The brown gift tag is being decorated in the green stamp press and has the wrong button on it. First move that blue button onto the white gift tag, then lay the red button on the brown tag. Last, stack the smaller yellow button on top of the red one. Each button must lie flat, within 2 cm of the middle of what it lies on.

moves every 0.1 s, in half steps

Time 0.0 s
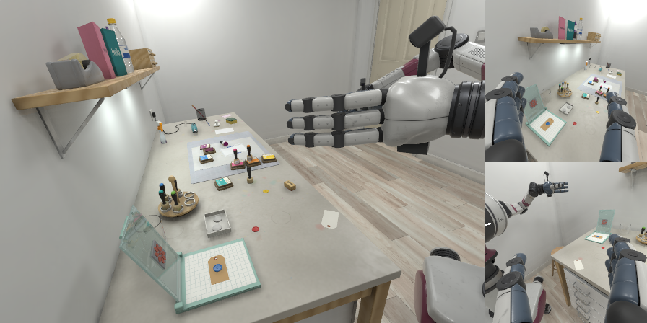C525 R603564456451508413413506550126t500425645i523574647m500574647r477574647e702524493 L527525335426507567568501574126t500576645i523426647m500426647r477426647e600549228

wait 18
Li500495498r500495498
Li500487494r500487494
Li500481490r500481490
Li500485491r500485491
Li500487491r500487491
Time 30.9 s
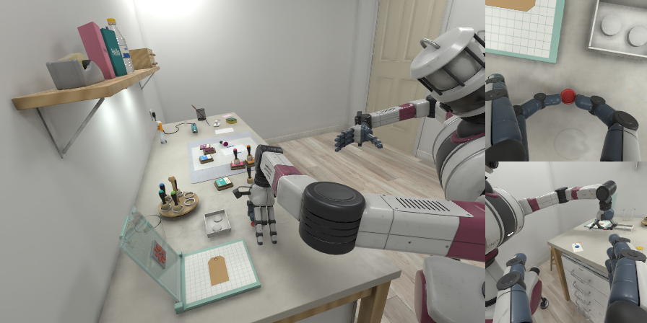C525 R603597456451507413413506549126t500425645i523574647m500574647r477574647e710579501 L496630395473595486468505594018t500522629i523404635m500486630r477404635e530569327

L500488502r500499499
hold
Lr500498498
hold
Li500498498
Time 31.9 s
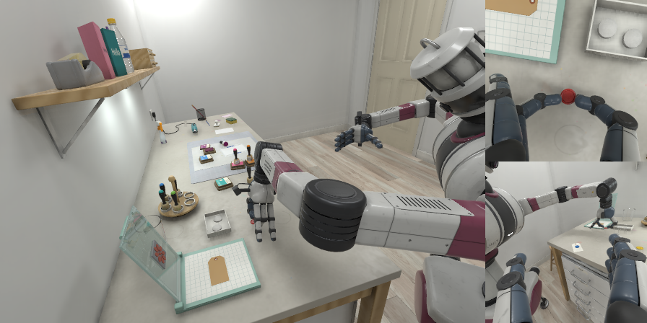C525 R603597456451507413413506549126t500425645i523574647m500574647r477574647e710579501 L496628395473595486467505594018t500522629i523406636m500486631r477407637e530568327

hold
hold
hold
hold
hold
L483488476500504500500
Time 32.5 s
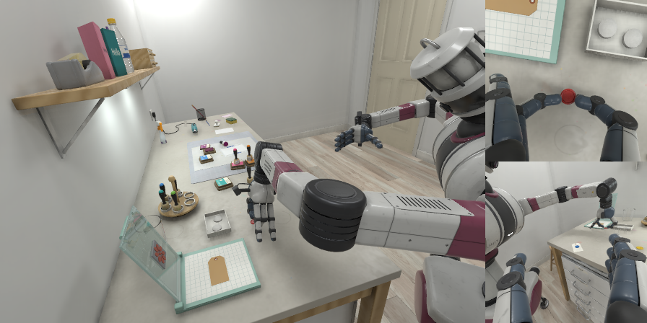C525 R603597456451507413413506549126t500425645i523574647m500574647r477574647e710579501 L496628395473595486467505594018t500522629i523406636m500486631r477407637e530568327

L465476451498508500500e498496458
L449478433498518500500e498500440
L440488424498526500500
L435496416498530500500
L437498414498532500500
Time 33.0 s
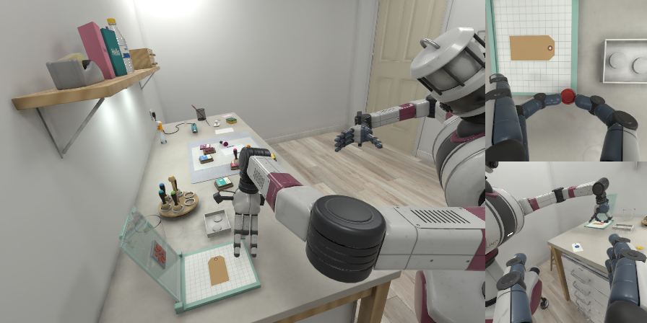C525 R603597456451507413413506549126t500425645i523574647m500574647r477574647e710579501 L482624377471595489485507599018t500522629i523406636m500486631r477407637e530568311

L441502418498532500500
L444508421498530500500
L453522432498522500500
L463536450498516500500
L479540472
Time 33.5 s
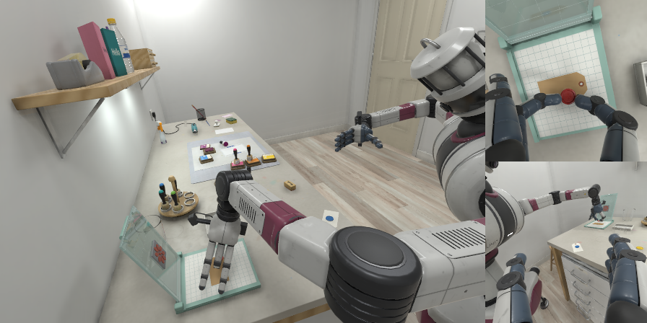C525 R603597456451507413413506549126t500425645i523574647m500574647r477574647e710579501 L468628358470595495509508599018t500522629i523406636m500486631r477407637e532571298

L493536491
L500520498t500498499m500502500r500495496
L500508500
hold
hold
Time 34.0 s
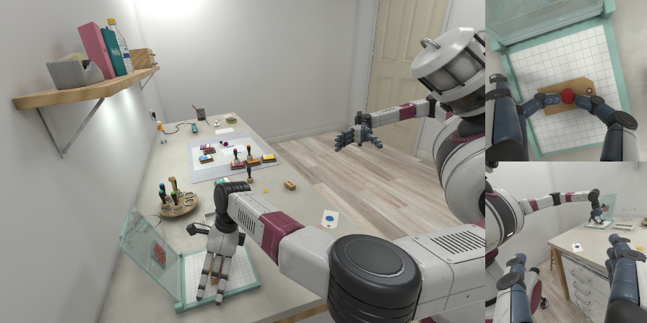C525 R603597456451507413413506549126t500425645i523574647m500574647r477574647e710579501 L467633357469595495510508599018t500521629i523406636m500486631r477404635e532573297

hold
hold
Lr500498498
Lt500499500i500498499m500501500r500499499
Lt500501500i500499500m500499500r500499500
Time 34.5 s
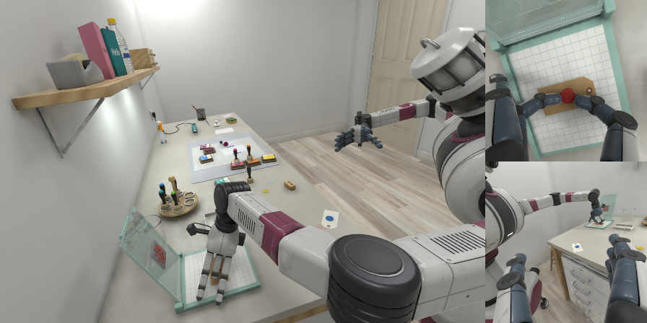C525 R603597456451507413413506549126t500425645i523574647m500574647r477574647e710579501 L467633357469595495510508599018t500521629i523406636m500486632r477405636e532573297

Lt500502500m500498500
Lt500504500m500496500
Lt500508500i500497497m500489500r500496497
Lt500504500i500494495m500491499r500495496
Li500496497r500495496
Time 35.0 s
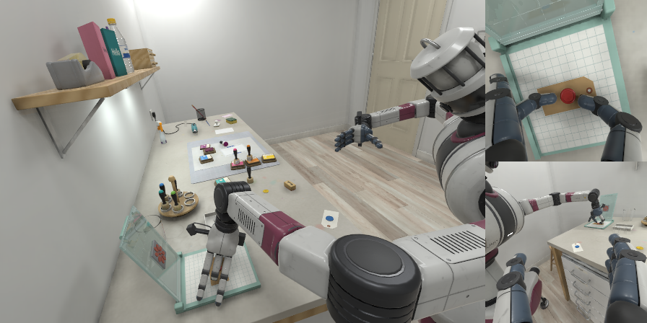C525 R603597456451507413413506549126t500425645i523574647m500574647r477574647e710579501 L467633357469595495510508599032t500527629i523406636m500477631r477401632e532573297

Li500496497r500497497
Li500496497
Li500496496r500497498
Li500496496r500496496
L500498500r500497497
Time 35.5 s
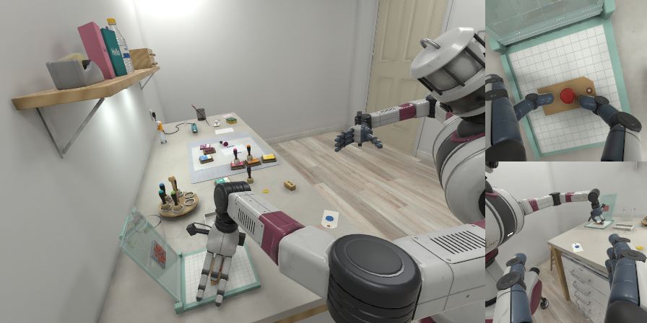C525 R603597456451507413413506549126t500425645i523574647m500574647r477574647e710579501 L467633357469595495510508599034t500527629i523402633m500475631r477399630e532573297

L500486502i500494494
L503468506i500493494
L513458525500502500500
L523458550500504500500i500496496
L530468575500508502500i500499499
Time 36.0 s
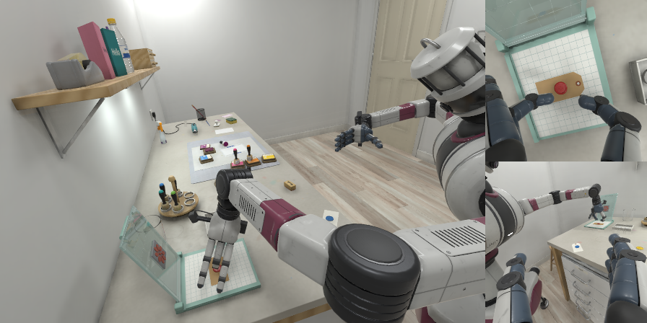C525 R603597456451507413413506549126t500425645i523574647m500574647r477574647e710579501 L470626363469595496511508599034t500527629i523397629m500475631r477397629e532569300

L534480591500510502500e492494555
L538490595500510500500
L540498594502510500500
L544498594502510502500
L546500594502512502500
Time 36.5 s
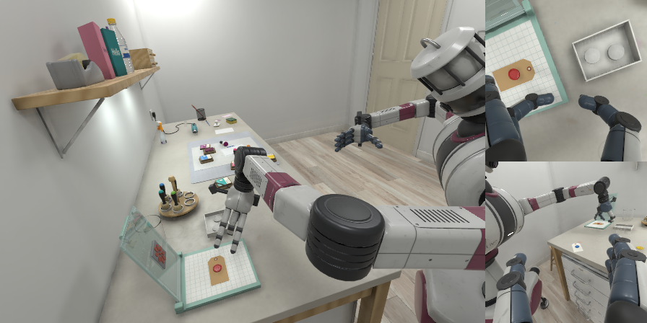C525 R603597456451507413413506549126t500425645i523574647m500574647r477574647e710578501 L479623385468595499520508598034t500527629i523397629m500475631r477397629e530567316

L544502594502512502500
L542504596502512502500
L542502598502512502500
L542500598502514502500
L544498596502512502500
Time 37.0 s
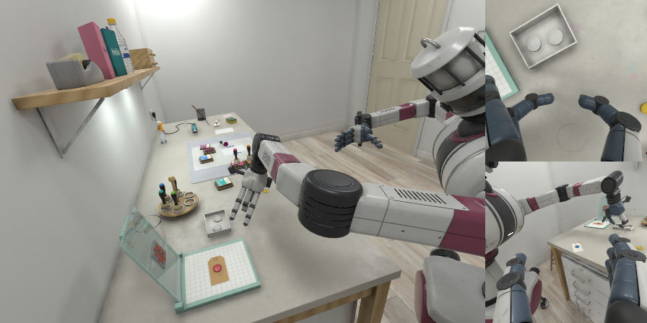C525 R603597456451507413413506549126t500425645i523574647m500574647r477574647e710578501 L492623414466594504532507595034t500527629i523397629m500475631r477397629e532567336

L544496594502512502500
L544498592502512502500
L543504590502510502500
L539510588502510502500
L535512587502510502500
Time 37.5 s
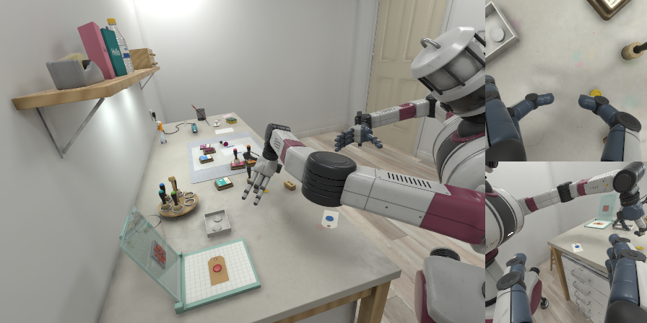C525 R603597456451507413413506549126t500425645i523574647m500574647r477574647e710578501 L503624439466594509541506591034t500527629i523397629m500475631r477397629e539568357

L529520571
L523530550
L513524527500502502500
hold
hold
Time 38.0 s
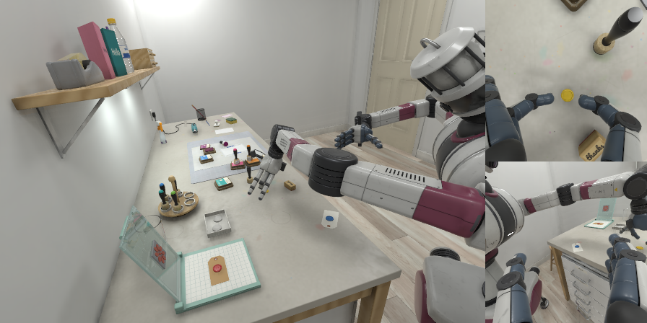C525 R603597456451507413413506549126t500425645i523574647m500574647r477574647e710578501 L508629451466593510544507590034t500527629i523397629m500475631r477397629e546571368

L500500500502500500500
hold
hold
hold
hold
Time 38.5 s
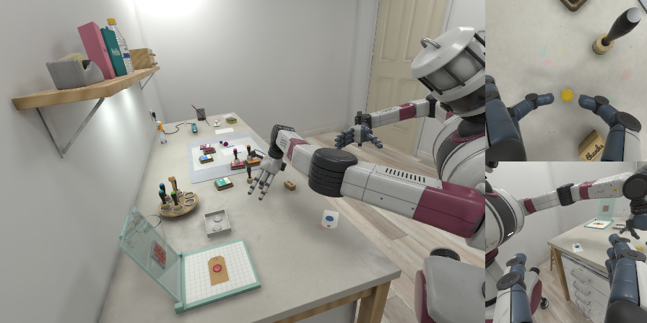C525 R603597456451507413413506549126t500425645i523574647m500574647r477574647e710578501 L508629451466593510544506590034t500527629i523397629m500475631r477397629e545571368

hold
hold
hold
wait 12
L502512498
L504524498
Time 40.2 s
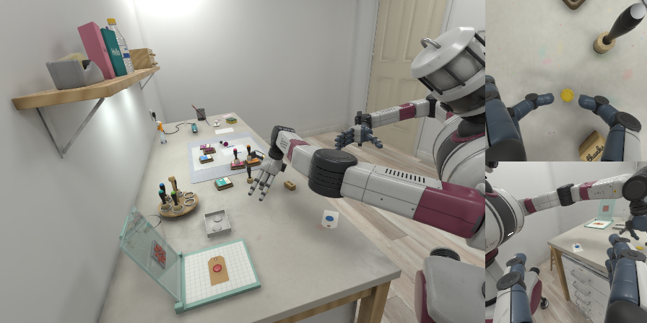C525 R603597456451507413413506549126t500425645i523574647m500574647r477574647e710578501 L508631450466593510544506590034t500527629i523397629m500475631r477397629e545572368

L504530498
L504526498
L502522498
L500518498
hold
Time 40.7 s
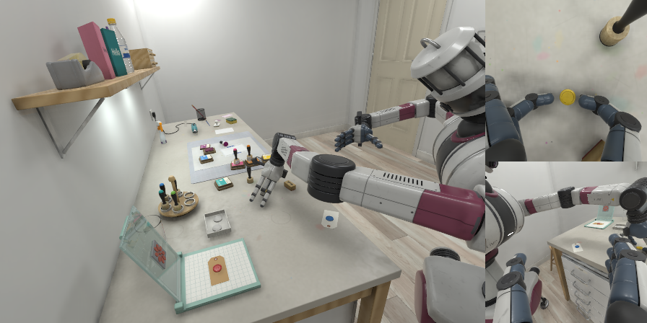C525 R603597456451507413413506549126t500425645i523574647m500574647r477574647e710578501 L509636450466593511544506590034t500527629i523397629m500475631r477397629e544575367

hold
L500502500t500496500m500504500
Lt500495500m500505500
Lm500505500
Lm500505500
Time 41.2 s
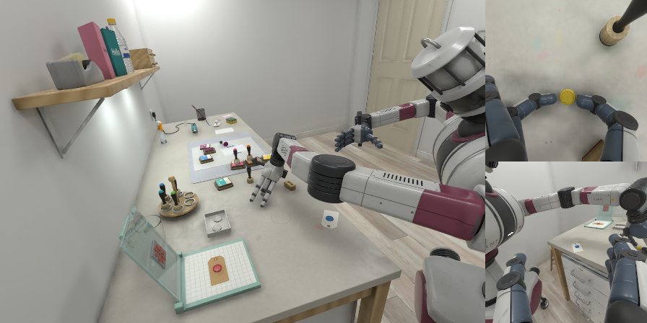C525 R603597456451507413413506549126t500425645i523574647m500574647r477574647e710578501 L509636450466593511544506590026t500523629i523397629m500480631r477397629e544575367

Lt500498500m500505500
Lt500497500m500505500
Lt500497500m500505500
Lt500496500m500505500
Lt500501500m500501499
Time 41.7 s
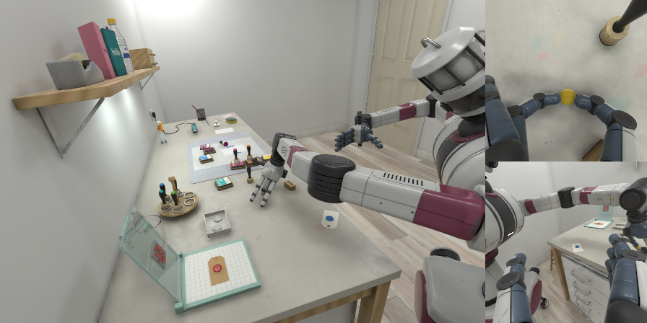C525 R603597456451507413413506549126t500425645i523574647m500574647r477574647e710578501 L509636450466593511544506590018t500521629i523397629m500485631r477397629e544575367

Lt500499499i500503502m500504497r500502502
Li500506505r500506505
Lt500497499i500506505m500505498
Li500506505r500506505
Li500506505r500506505
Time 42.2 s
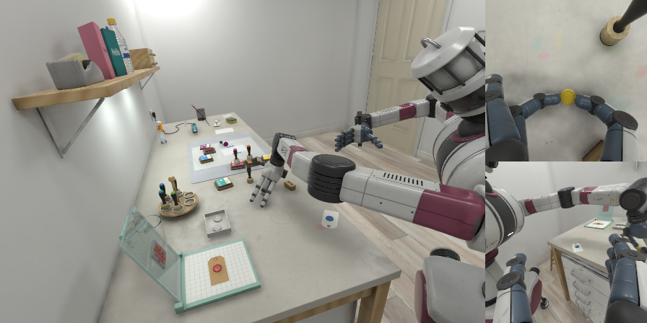C525 R603597456451507413413506549126t500425645i523574647m500574647r477574647e710578501 L509636450466593510544506590018t500521629i523404635m500485631r477401632e544575367

Li500507505r500506505
L500500500
L500494500t500498499i500502501m500504498r500506505
L500488502i500501500r500505504
L500484502r500502501
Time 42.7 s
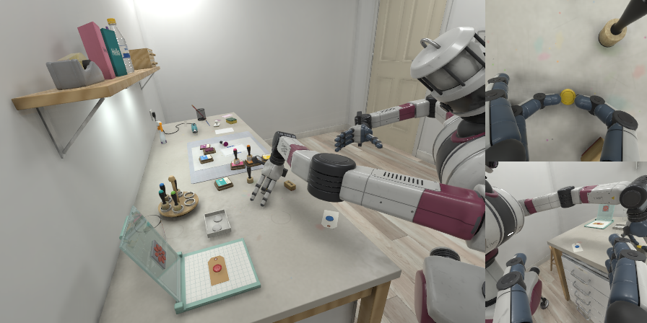C525 R603597456451507413413506549126t500425645i523574647m500574647r477574647e710578501 L509635450466593510544506590018t500521629i523410639m500485631r477406636e544574367

L500480500i500499499m500503499r500499499
L502474498i500497499e498494498
L502470500i500497498r500495496
L500480500
L500492500i500496497
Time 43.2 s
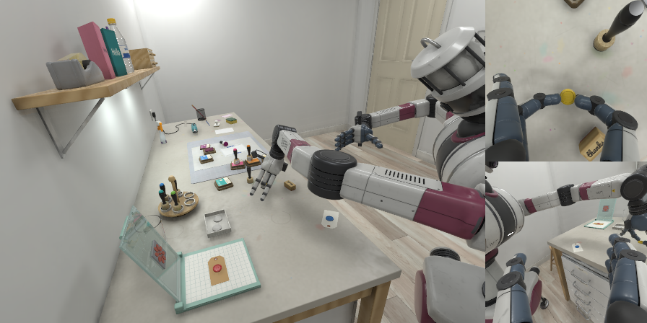C525 R603597456451507413413506549126t500425645i523574647m500574647r477574647e710578501 L509629450466593510544506590018t500521629i523410639m500485631r477406637e544572367

hold
Lr500496497
hold
L498498496
L490484477
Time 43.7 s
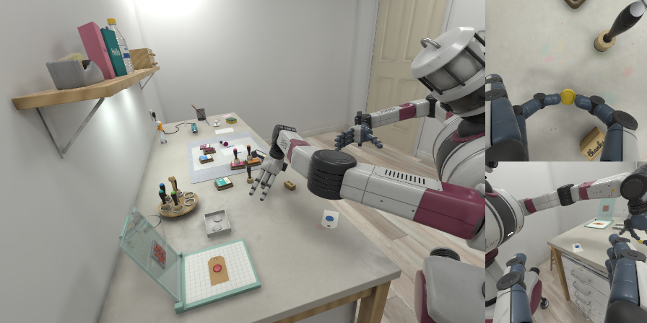C525 R603597456451507413413506549126t500425645i523574647m500574647r477574647e710578501 L509628449466593510544506590018t500521629i523403634m500485631r477403634e544572366

L477472452500498500500
L467478429498496498500
L459492418498494498500
L455498414498492498500
L455500412498492498500
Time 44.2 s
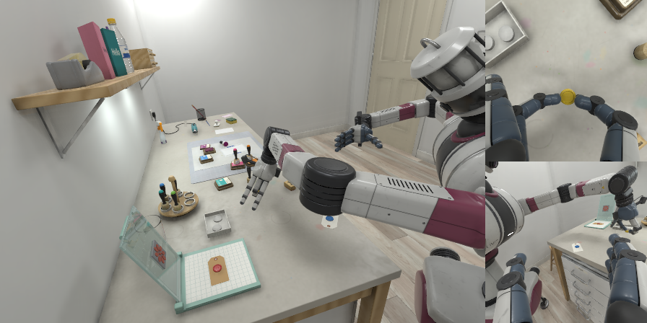C525 R603597456451507413413506549126t500425645i523574647m500574647r477574647e710578501 L499624429466594508539507592018t500521629i523403634m500485631r477402634e536568349

L455500410498492498500
L454498406498492498500
L458498406498490498500
L460500408498490498500
L458500408498490496500
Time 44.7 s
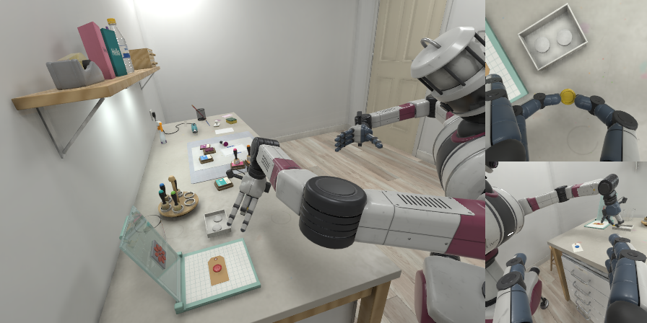C525 R603597456451507413413506549126t500425645i523574647m500574647r477574647e710578501 L489624406466594504532507594018t500521629i523403634m500485631r477402634e531567328

L454500408498492496500
L452500408498492498500e497510434
L455502410498490498500
L456502406498490498500
L456500404498492500500
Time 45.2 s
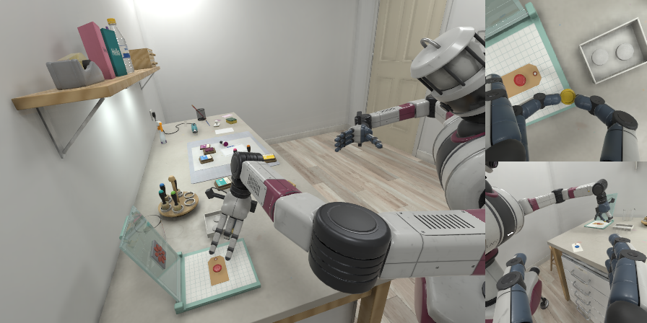C525 R603597456451507413413506549126t500425645i523574647m500574647r477574647e710578501 L477624381468595501524508597018t500521629i523403634m500485631r477402634e530569310

L458504408498492500500
L459510414498492498500
L462522425
L470534441500496500500
L484536465
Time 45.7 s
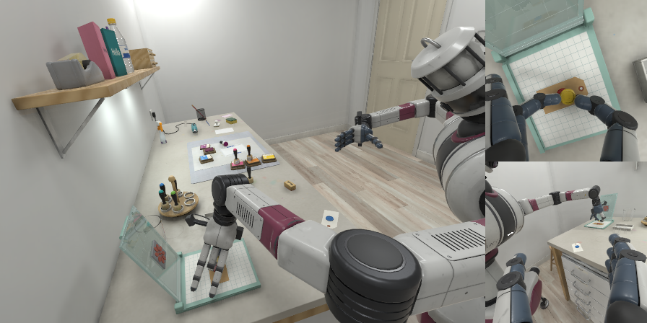C525 R603597456451507413413506549126t500425645i523574647m500574647r477574647e710578501 L467629359469595498519508598018t500521629i523403634m500485631r477402634e532571298

L497530486
L500518496
hold
hold
hold
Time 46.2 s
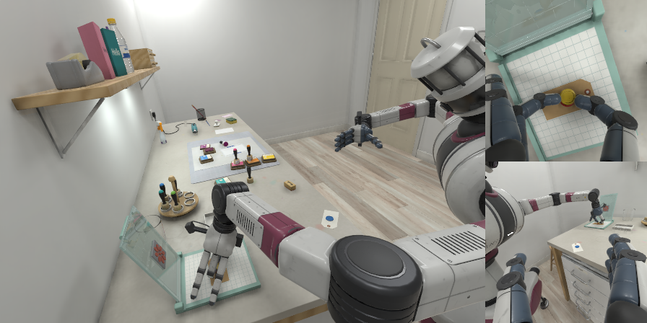C525 R603597456451507413413506549126t500425645i523574647m500574647r477574647e710578501 L466633358469595498519508598018t500521629i523402634m500485631r477402634e532573296

hold
Lt500499500m500502499
Lm500501500
Lt500501500m500499500
Lt500502500m500498500
Lt500504500m500496500
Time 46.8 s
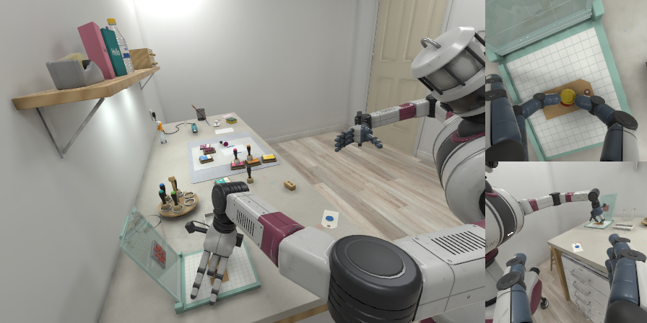C525 R603597456451507413413506549126t500425645i523574647m500574647r477574647e710578501 L466633358469595498519508598020t500522629i523402634m500484631r477402634e532573297

Lt500510500i500498498m500488500r500498498
Lt500508500i500496497m500487500r500496497
Li500496496r500496496
hold
Li500497497r500497497
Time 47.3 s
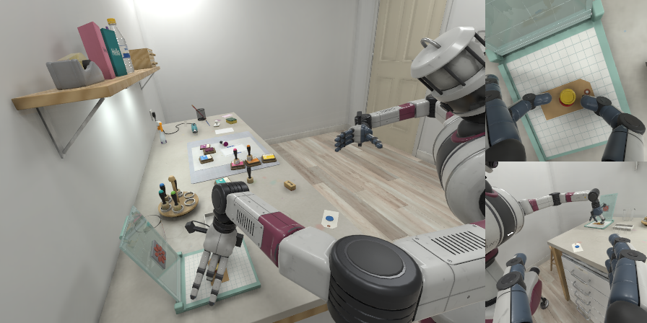C525 R603597456451507413413506549126t500425645i523574647m500574647r477574647e710578501 L466633358469595498519508598041t500530629i523400631m500471631r477400631e532573297

hold
hold
hold
hold
L500498500
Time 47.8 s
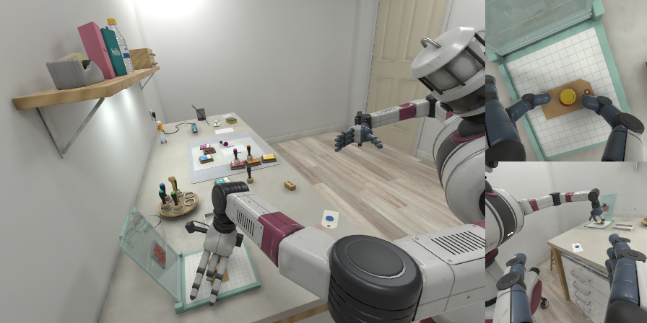C525 R603597456451507413413506549126t500425645i523574647m500574647r477574647e710578501 L466633358469595498519508598043t500531629i523398629m500470631r477398629e532573297

L500484498
L502464496
L507442493500500504500
L513426493503500510500
L527426491506500519500
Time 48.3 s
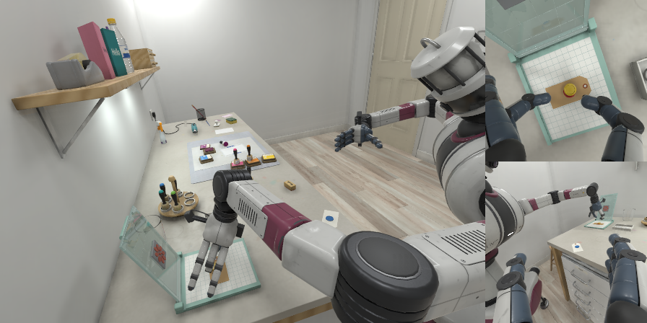C525 R603597456451507413413506549126t500425645i523574647m500574647r477574647e710578501 L467621357465594499518508598043t500531629i523398629m500470631r477398629e534568293

L539436488507500529500e524492437
L545444485509500533500
L549450485511500533500
L552460483509500533500
L554466482509500533500
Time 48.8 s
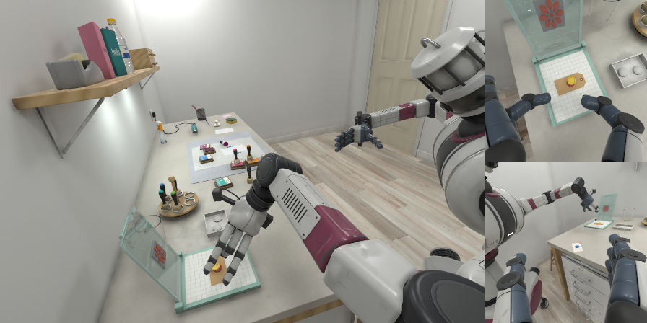C525 R603597456451507413413506549126t500425645i523574647m500574647r477574647e710578501 L479606353439579506517505599043t500531629i523398629m500470631r477398629e541568276

L557468484509500531500
L559466486509500531500
L559470484509500527500
L553476485506500521500
L531486491503500512500
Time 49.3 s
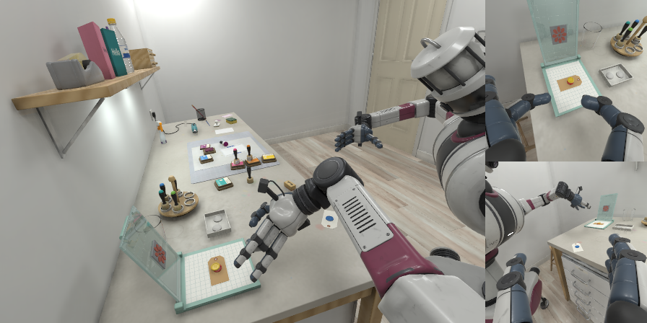C525 R603597456451507413413506549126t500425645i523574647m500574647r477574647e710578501 L492598349421560512516501599043t500531629i523398629m500470631r477398629e549570264

L510496497
hold
hold
hold
hold
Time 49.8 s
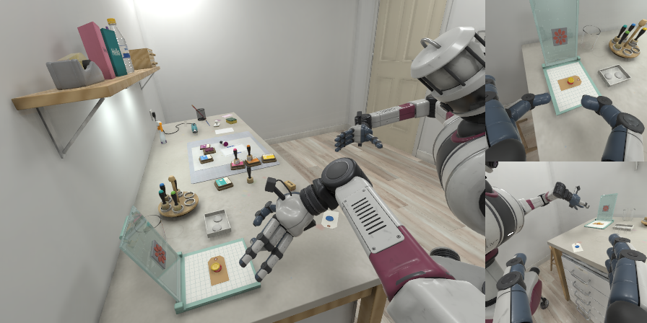C525 R603597456451507413413506549126t500425645i523574647m500574647r477574647e710578501 L495597348419557512516501599043t500531629i523398629m500470631r477398629e550571263

hold
hold
hold
hold
hold
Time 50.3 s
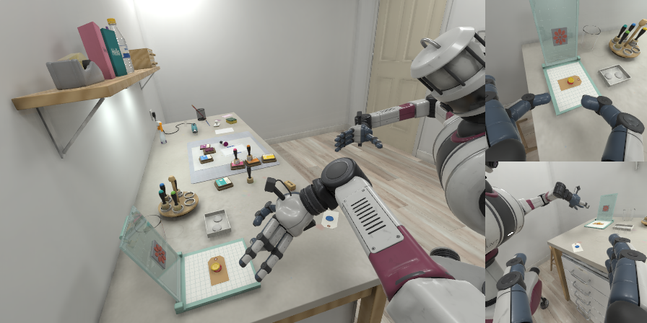C525 R603597456451507413413506549126t500425645i523574647m500574647r477574647e710578501 L495597348419557512516501599043t500531629i523398629m500470631r477398629e550571263

hold
hold
hold
hold
hold
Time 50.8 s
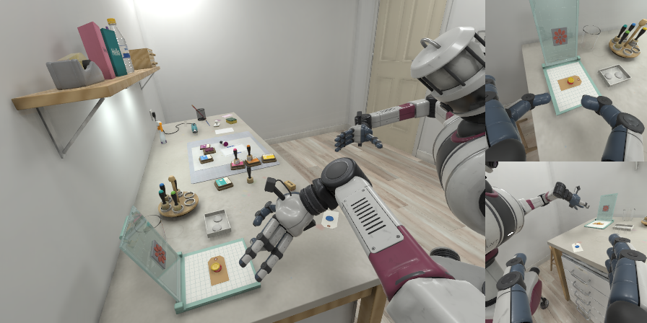C525 R603597456451507413413506549126t500425645i523574647m500574647r477574647e710578501 L495597348419557512516501599043t500531629i523398629m500470631r477398629e550571263

hold
hold
hold
hold
hold
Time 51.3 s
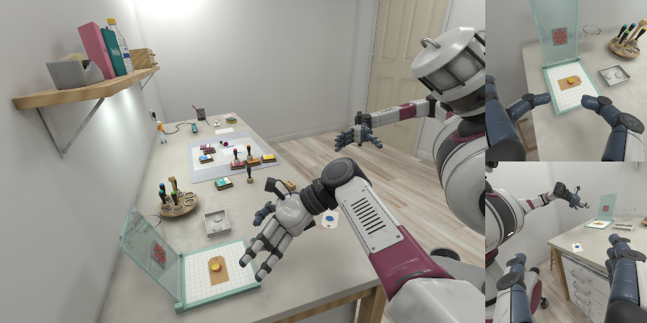C525 R603597456451507413413506549126t500425645i523574647m500574647r477574647e710578501 L495597348419557512516501599043t500531629i523398629m500470631r477398629e550571263

done
